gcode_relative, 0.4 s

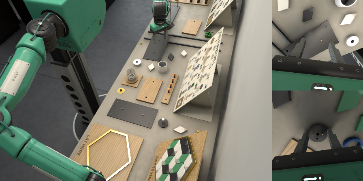R 480 -662 20, 0 0 -100, -64 -77 0, 50. L 418 247 132, 0 0 -100, -64 -77 0, 61. Base. Camera 764 -790 975, -31 57 -77, 92 37 -10

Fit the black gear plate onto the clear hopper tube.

T1 G91 G1 X-7.2 Y26.4 Z55.0 A0.0 B0.0 C2.0 S39.9
